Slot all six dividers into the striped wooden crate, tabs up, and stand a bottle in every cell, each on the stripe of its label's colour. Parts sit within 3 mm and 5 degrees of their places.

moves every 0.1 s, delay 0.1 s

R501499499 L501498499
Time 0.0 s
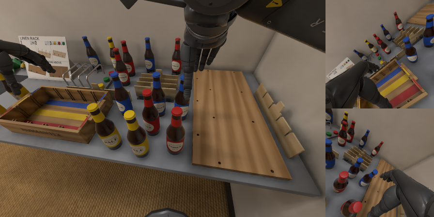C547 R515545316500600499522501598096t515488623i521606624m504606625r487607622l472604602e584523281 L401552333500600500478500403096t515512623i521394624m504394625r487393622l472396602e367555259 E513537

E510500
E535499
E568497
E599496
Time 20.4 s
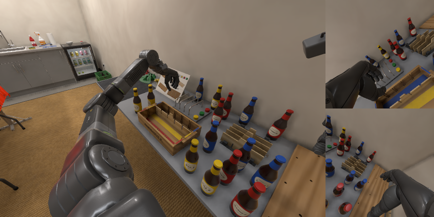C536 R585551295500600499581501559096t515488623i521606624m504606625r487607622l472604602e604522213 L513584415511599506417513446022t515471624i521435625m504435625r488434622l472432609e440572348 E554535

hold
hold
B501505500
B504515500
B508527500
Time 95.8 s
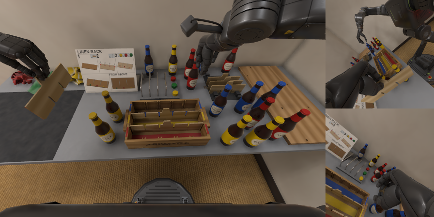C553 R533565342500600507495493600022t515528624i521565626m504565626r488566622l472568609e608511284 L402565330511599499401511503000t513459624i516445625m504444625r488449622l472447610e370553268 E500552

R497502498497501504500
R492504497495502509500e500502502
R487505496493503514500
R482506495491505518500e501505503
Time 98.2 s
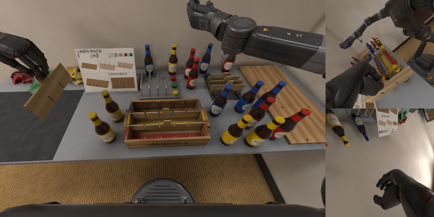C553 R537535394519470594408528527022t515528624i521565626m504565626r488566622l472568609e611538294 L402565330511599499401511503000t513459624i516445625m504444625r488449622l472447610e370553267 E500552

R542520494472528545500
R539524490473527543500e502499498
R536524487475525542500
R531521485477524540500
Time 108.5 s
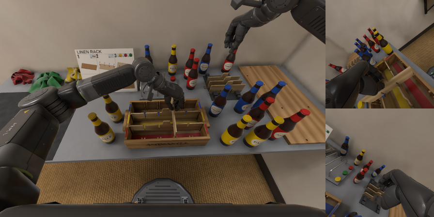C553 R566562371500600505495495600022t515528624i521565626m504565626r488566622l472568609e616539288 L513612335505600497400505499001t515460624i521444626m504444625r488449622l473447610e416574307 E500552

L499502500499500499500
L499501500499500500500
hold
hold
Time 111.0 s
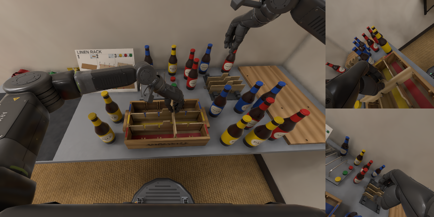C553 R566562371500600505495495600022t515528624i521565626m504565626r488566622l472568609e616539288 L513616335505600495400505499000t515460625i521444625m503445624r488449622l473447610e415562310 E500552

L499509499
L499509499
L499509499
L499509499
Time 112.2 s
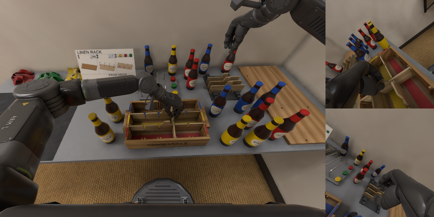C553 R566563371500600505495495600022t515528624i521565626m504565626r488566622l472568609e616539288 L513627335505600495400505499000t515460625i521444625m503445624r488449622l473447610e416568309 E500552

L499503499
hold
L499502499
Lm501503499
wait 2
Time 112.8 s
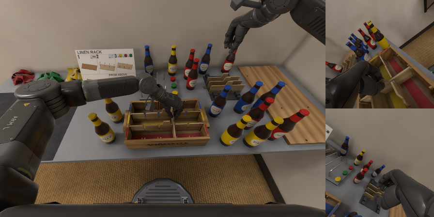C553 R566562372500600505495495600022t515528624i521565626m504565626r488566622l472568609e616539288 L513628336506600496400506499000t516460625i521445625m504445624r488449622l473447610e416568309 E500552

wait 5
L498500498t501489496m500504498
Lt500492497i500506498m500503499
Lt500497499i500502499m500501499
L499499499t501500500i500499500m500499500r500499500l500499500
Lt500501500i500498500m500498500r500498500l500498500
Lt500502500i500498500m500498500r500497500l500497500
Lt500502500i500498500m500497500r500497500l500497500
Lt500507500i500495500m500494500r500493500l500494500
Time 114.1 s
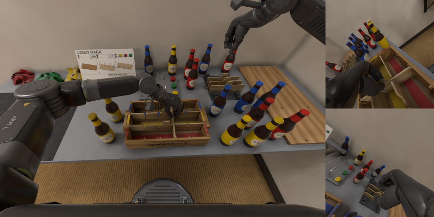C553 R566563371500600505495495600022t515528624i521565626m504565626r488566622l472568609e616539288 L513628335505600496400505499004t516462625i521442625m504443625r488448622l472445609e416568309 E500552

Lt500508500i500494500m500493501r500493499l500490500
Lm500496501r500492499
Lt499504500r500493500l500493500
hold
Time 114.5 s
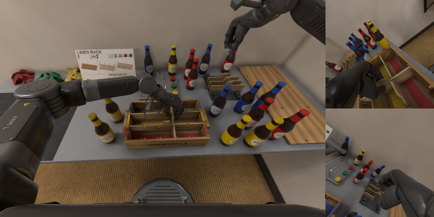C553 R566562371500600505495495600022t515528624i521565626m504565626r488566622l472568609e616539288 L513628335505600495400505499018t516469625i521437625m504436625r488440621l472436610e416568309 E500552

Ll500499500
hold
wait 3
L499493499
L499486499
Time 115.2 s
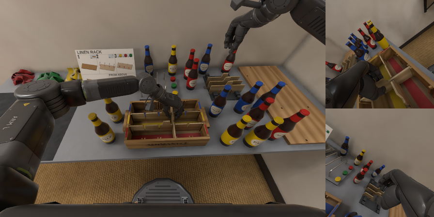C553 R566562371500600505495495600022t515528624i521565626m504565626r488566622l472568609e616539288 L513628335505600496400505499020t515471625i521436625m504436625r488435621l472433610e416568309 E500552

L499477499
L499472499e497484502
L497470499
L492469499
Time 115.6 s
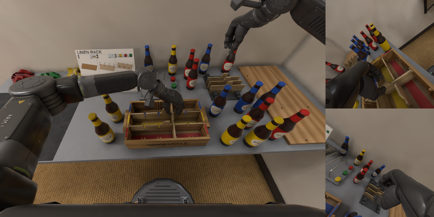C553 R566562371500600505495495600022t515528624i521565626m504565626r488566622l472568609e616539288 L513620335506600496400506499020t515471625i521436625m504436625r488435621l472433610e415564309 E500552

L482464499
L473458499
L467457500e474479489
L464458500
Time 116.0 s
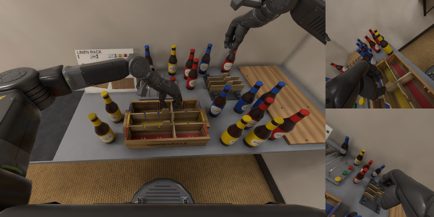C553 R566562371500600505495495600022t515528624i521565626m504565626r488566622l472568609e616539288 L507607335506600496400505499020t515471625i521436625m504436625r488435621l472433610e409558308 E500552

L464459500
L463460500
L462460501
L460463501m500499500e478485484
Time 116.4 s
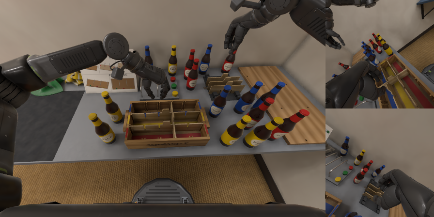C553 R566563371500600505495495600022t515528624i521565626m504565626r488566622l472568609e616540288 L493591336506600496400506499020t515471625i521436625m504436625r488435621l472433610e399551303 E500552

L457467502500499500500
L454471502500497500500t500502500i500498500m500498500r500498500l500498500
L451475502500493500500
L449480501500489500500i500498500m500498500r500498500l500498500e472493471
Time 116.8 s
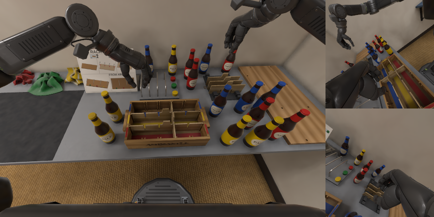C553 R566562371500600505495495600022t515528624i521565626m504565626r488566622l472568609e616539288 L477577337506600496400506497021t515471625i521436625m504435625r488435621l472433610e389546295 E500552

L447485500501487500500t500502500i500498500m500498500r500498500l500498500
L446490500501487500500i500498500m500498500r500498500l500498500
L446494501501488500500t500503500i500497500m500497500r500497500l500497500
L446495502501488500500t500502500i500498500m500498500r500498500
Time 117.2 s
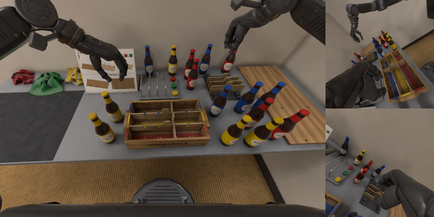C553 R566562371500600505495495600022t515528624i521565626m504565626r488566622l472568609e617539288 L457571338507600498402507481026t515474625i521433625m504433626r487432621l472430610e378545282 E500552

L446495502501487500500t500503500i500497500m500497500r500497500l500497500
L446495502501487500500e483500469
L446495502501487500500t500503500i500497500m500497500r500497500l500497500
L447495502501488500500m500499500r500499500
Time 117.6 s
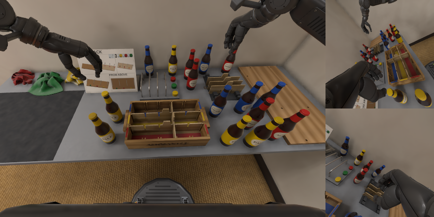C553 R566563372500600505495495600022t515528624i521565626m504565626r488566622l472568609e617540288 L435570339508600501407508464032t515476625i521430625m504430626r487429622l472427610e370546269 E500552

L447495503501487500500t500503500i500497500m500497500r500497500l500497500
L449495503501488500500i500499500m500498500r500499500
L459496501501490501500t501502500i500498500m500498500r500498500
L471497500500493501500
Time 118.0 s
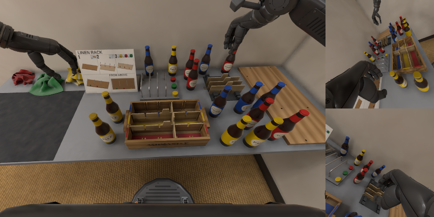C553 R566563372500600505495495600022t515528624i521565626m504565626r488566622l472568609e617540288 L414568341508600504414509449038t514479625i521427625m504427626r487426622l472424610e367547260 E500552

L485498500
Lt500501500
hold
hold
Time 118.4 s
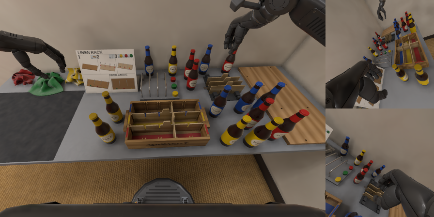C553 R566563372500600505495495600022t515528624i521565626m504565626r488566622l472568609e617540288 L406568342507600504418508444039t515480625i521426625m504426626r487426622l472424610e366547258 E500552

L501498499501500500500
B500499500
L501499498 B504492500
B510478500
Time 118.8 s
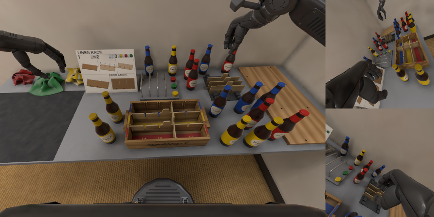C553 R566563372500600505495495600022t515528624i521565626m504565626r488566622l472568609e617540288 L406568342507600505418509444040t515481625i521426625m504426626r487425622l472424610e366548257 E500552

B517464500
B521455500
B522454500
L501499502 B520458500
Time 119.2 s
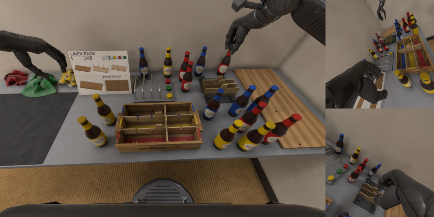C552 R567562372501600505495495600022t515528624i521565626m504565626r488566622l472568609e623540290 L407568342508600505418509444040t515481625i521426625m504426626r487425622l472424610e371547260 E500552

B515468500
L492500496500499499500 B508483500
hold
hold
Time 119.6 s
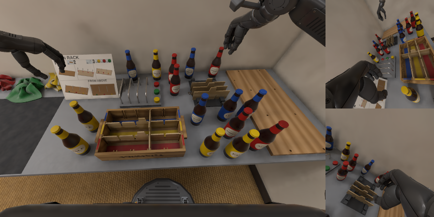C553 R565564371500600504495496600022t515528624i521565626m504565626r488566622l472568609e614539287 L405568341507600505418508444040t515481625i521426625m504426626r487425622l472424610e363547255 E500552

hold
hold
hold
hold
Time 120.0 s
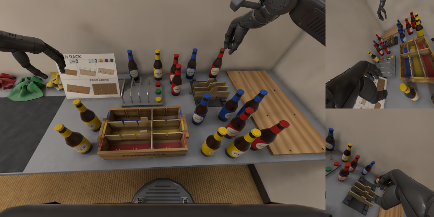C553 R566562372501600505495495600022t515528624i521565626m504565626r488566622l472568609e618540289 L406568341508600505418509443040t515481625i521426625m504426626r487425622l472424610e367548258 E500552

hold
hold
R499498498 L499499498
hold
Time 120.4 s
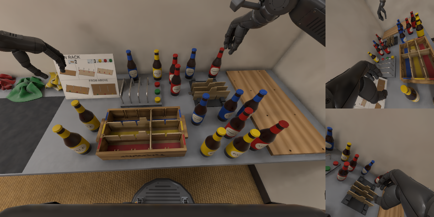C553 R566563372500600505495495600022t515528624i521565626m504565626r488566622l472568609e617540288 L406568341507600505418509443040t515481625i521426625m504426626r487425622l472424610e365548257 E500552

hold
hold
hold
hold
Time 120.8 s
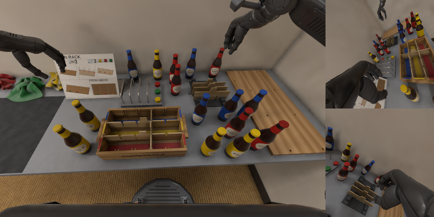C553 R566563372500600505495495600022t515528624i521565626m504565626r488566622l472568609e617540288 L406568341507600505418509443040t515481625i521426625m504426626r487425622l472424610e366548257 E500552

R504508503t500501500i500499500m500499500r500499500l500499500
R507519509t500502500i500497500m500497500r500498500l500498500
R512533515499500500500t500505499i500497499m500498499
R514540519t500502500i500497500m500498500r500497500l500498500
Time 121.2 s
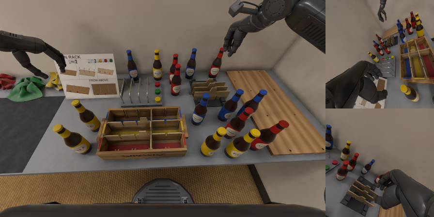C553 R567568374500600505495495600019t515530624i521564626m504564626r488564622l472567609e617541288 L406568342507600505418509443040t515481625i521426625m504426626r487425622l472424610e366548257 E500552

R514545519t500501500m500499500l500497500
R512546517500500500500t501505499i500497500m500498500
R510543512t500499500i500499500m500499500e499515502
R507541507t500504499i500497499m500498499
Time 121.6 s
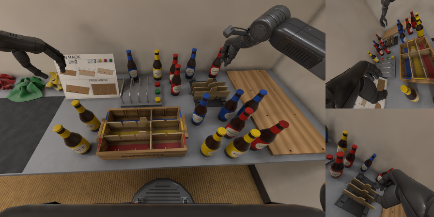C553 R572583381501600503494497600015t515532624i521561625m504562625r488562622l472564609e616549289 L406568341507600505418509443040t515481625i521426625m504426626r487425622l472424610e366548257 E500552

R505539503t500499501i500501500m500499500
R503539501t500502500i500499500
R502539501t500505499i500497500m500499500
R501539500500500500500t500499500i500501500m500501500
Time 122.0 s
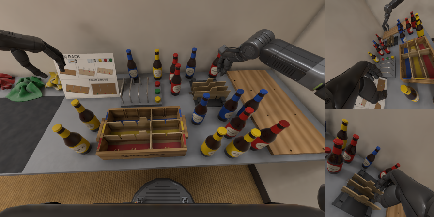C553 R574601383501600504494497600011t515534624i521560625m504561625r488562622l472563609e616554289 L406567341507600505418509443040t515481625i521426625m504426626r487425622l472424610e366547257 E500552

R500539500e497513501
R500537499m500501500
R501530499
R501522498
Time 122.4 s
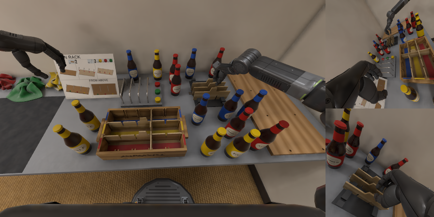C553 R574617384501600503494497600013t515533624i521561625m504562625r488562622l472563609e615560290 L406568341507600505418509443040t515481625i521426625m504426626r487425622l472424610e366548257 E500552

R501510499
R500503499
hold
hold
R501499499
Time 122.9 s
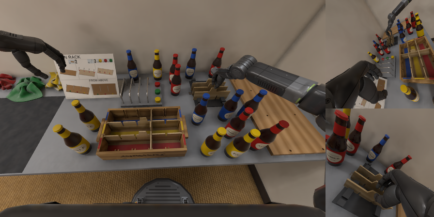C553 R574622384501600503494497600013t515533624i521561625m504561625r488562622l472563609e615563290 L406568341507600505418509443040t515481625i521426625m504426626r487425622l472424610e366548257 E500552

R501501499
R501503499
R501506499
R501509499
